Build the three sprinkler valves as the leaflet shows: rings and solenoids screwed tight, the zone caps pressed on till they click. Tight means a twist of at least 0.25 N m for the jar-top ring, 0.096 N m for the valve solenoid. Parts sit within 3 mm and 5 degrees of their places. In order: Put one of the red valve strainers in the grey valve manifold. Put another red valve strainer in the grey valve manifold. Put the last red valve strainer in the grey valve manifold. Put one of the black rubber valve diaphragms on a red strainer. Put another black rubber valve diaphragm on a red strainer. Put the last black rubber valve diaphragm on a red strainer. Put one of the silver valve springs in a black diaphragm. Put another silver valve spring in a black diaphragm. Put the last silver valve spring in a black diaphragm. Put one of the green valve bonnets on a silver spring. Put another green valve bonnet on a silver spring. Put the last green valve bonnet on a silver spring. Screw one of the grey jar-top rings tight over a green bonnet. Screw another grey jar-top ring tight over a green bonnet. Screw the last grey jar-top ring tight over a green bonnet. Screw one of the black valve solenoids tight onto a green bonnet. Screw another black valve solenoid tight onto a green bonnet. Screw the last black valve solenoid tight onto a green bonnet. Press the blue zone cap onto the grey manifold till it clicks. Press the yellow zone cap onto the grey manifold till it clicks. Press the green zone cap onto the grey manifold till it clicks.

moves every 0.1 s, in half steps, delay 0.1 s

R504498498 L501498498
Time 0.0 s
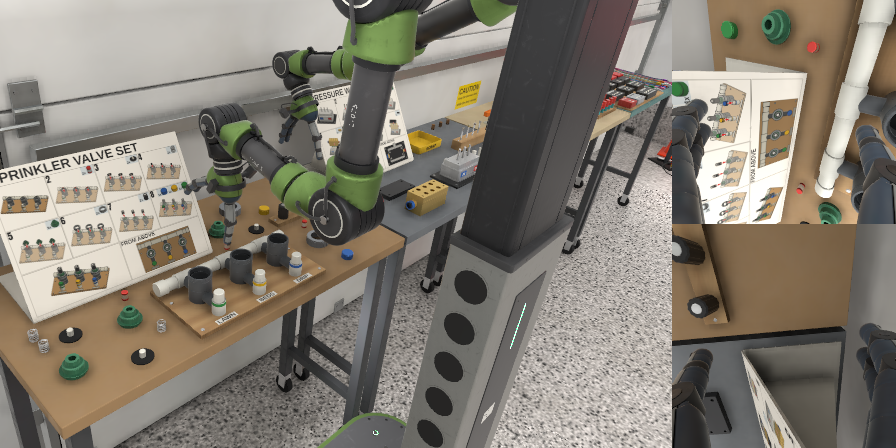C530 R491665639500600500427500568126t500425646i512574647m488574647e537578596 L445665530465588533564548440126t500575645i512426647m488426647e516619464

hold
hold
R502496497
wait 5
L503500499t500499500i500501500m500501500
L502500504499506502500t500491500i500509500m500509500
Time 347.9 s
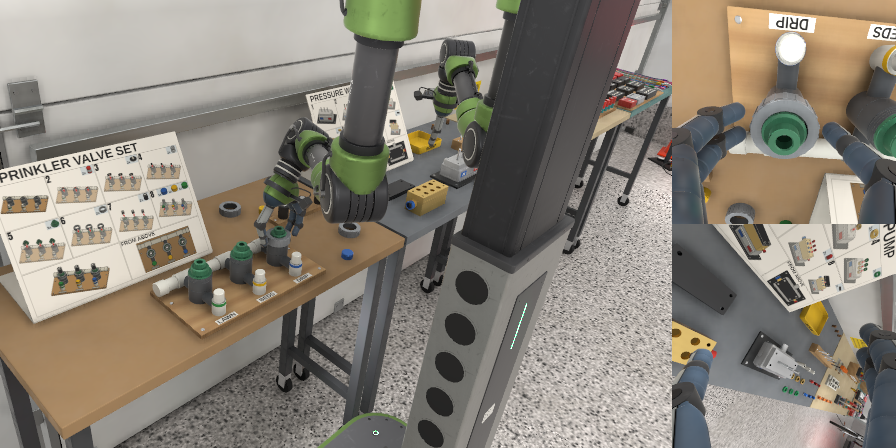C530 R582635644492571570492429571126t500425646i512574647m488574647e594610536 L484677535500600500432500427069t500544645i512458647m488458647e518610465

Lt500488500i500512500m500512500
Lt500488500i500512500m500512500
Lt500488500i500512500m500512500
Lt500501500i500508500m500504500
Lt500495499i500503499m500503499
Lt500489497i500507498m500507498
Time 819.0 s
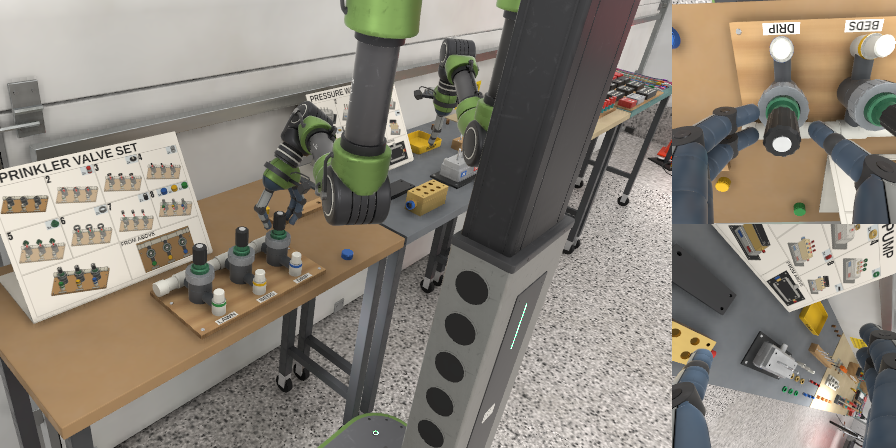C530 R582634644492571570492429570126t500425646i512574647m488574647e594610536 L483668535500600500424500435044t500531645i512470646m488470646e519610462

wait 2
Lt500492500i500508500m500508500
Lt500488500i500512500m500512500
Lt500489500i500511500m500511500
Lt500497499i500502499m500502499
Lt500495498i500504499m500504499
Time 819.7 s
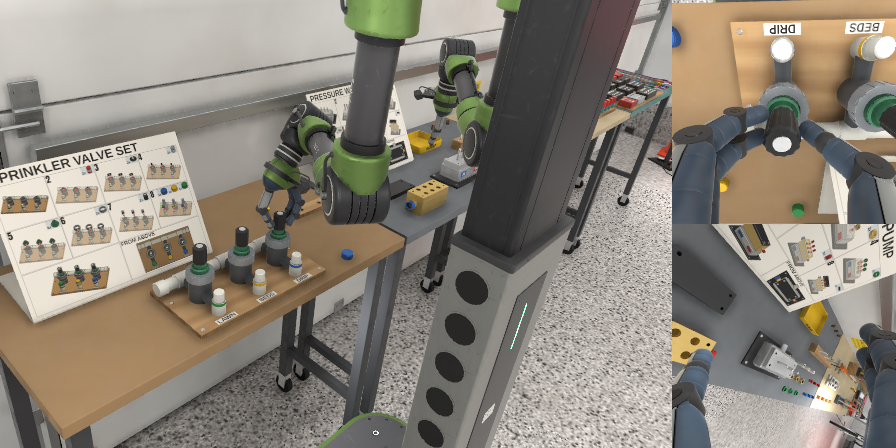C530 R582634644492571570492429571126t500425646i512574647m488574647e594610536 L483668535501600500424500435024t500521645i512480647m488480647e518610463

Lt500492497i500505498m500505498
hold
Li500505499m500505499
L501498498500506500500
L501498498500518500500
L501500498500538500500i500506498
L501500498500560500500m500505498
L501498498502580501500
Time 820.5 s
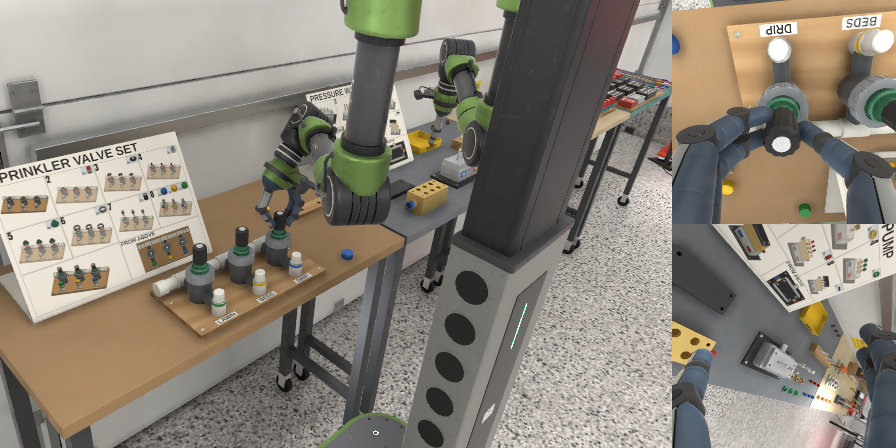C530 R582634644492571570492429571126t500425646i512574647m488574647e594610536 L483668535501600499419500442021t500519645i512481646m488481646e519610462

L503498499502596501500
L503498499502606501500
L501498498502614501500
L502498497502616501500
L502498497502616501500
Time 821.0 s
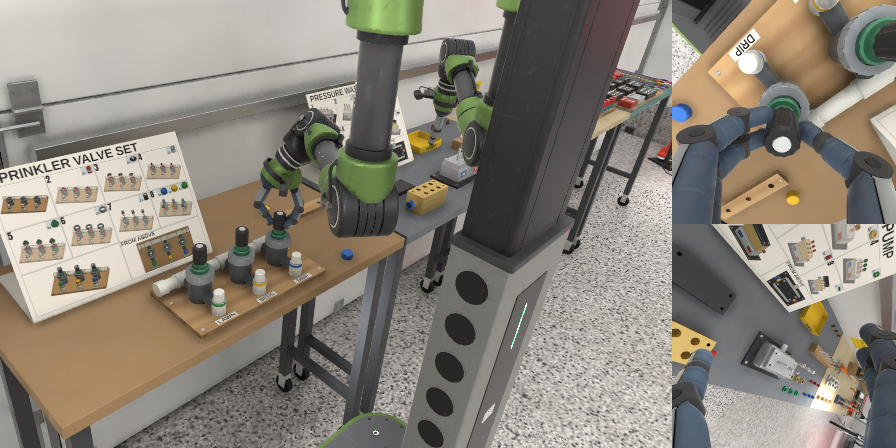C530 R582634644492571570492429570126t500425646i512574647m488574647e594610536 L483668535501600499400501503021t500520645i512482646m488482646e521609451

L502498497502608501500
L500498496502598501500
L499498497503582502500
L499498497503564502500
L499498497502542501500
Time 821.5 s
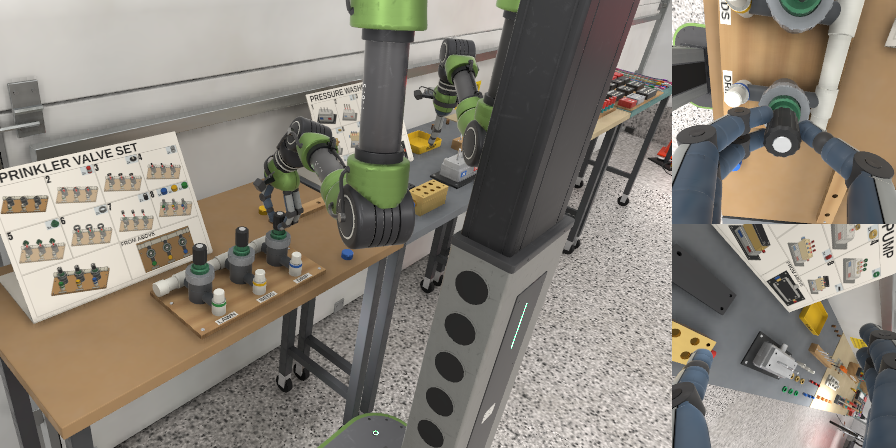C530 R582634644492571570492430571126t500425646i512574647m488574647e594610536 L484668535500600498428501570021t500520645i512482646m488482645e526608442

L500498496502524501500
hold
hold
hold
hold
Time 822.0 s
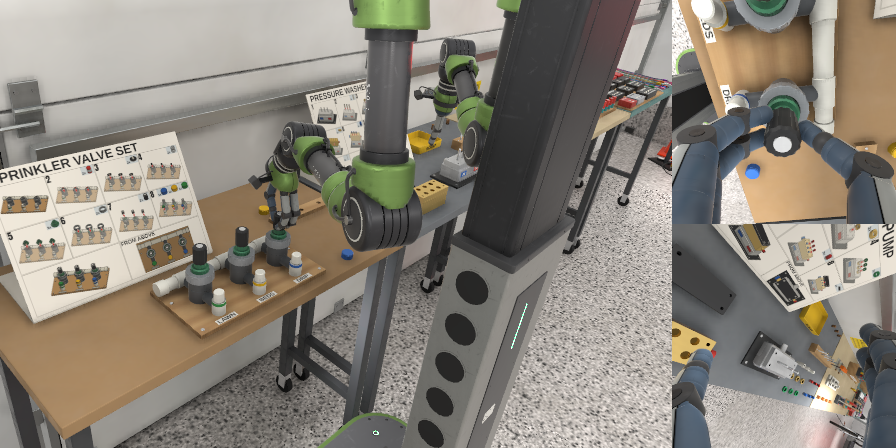C530 R582634644492571570492430571126t500425646i512574647m488574647e594610536 L484668535499600500443500582021t500520645i512482646m488482645e527607441

Lt500494498i500503499m500503499
Lt500498500i500501500m500501500
Lt500501500i500499500m500499500
Lt500502500i500498500m500498500
Lt500503500i500497500m500497500
Lt500504500i500495500m500496500
Lt500508500i500491500m500492500
hold
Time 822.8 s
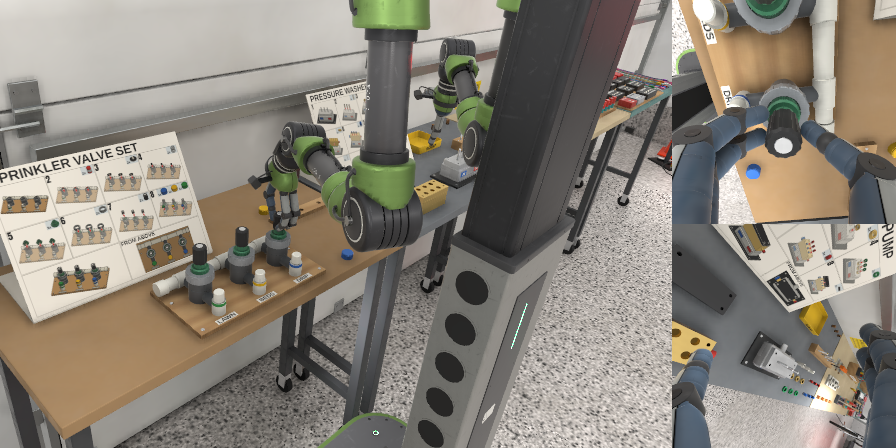C530 R582634644492571570492429570126t500425646i512574647m488574647e594610536 L483668535499600500443500582030t500525645i512477646m488478646e527607441

Lm500494500
Li500497501m500497501
L501500498500496500500
L501500498500482500500
L501500498500464500500
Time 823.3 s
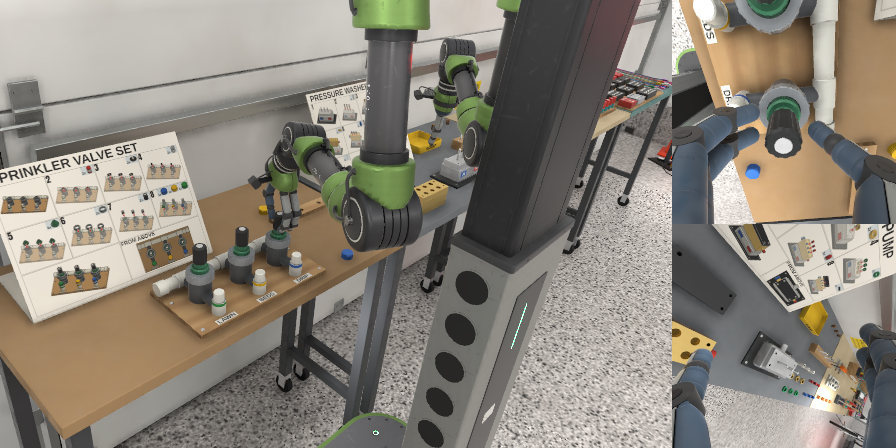C530 R582634644492571570492429570126t500425646i512574647m488574647e594610536 L483668535499600500442500581043t500531645i512470647m488470647e527607441

L501498498500436500500
L501498498500408500500
L500498500500384500500
L499498502500370500500
L499498502501362503500
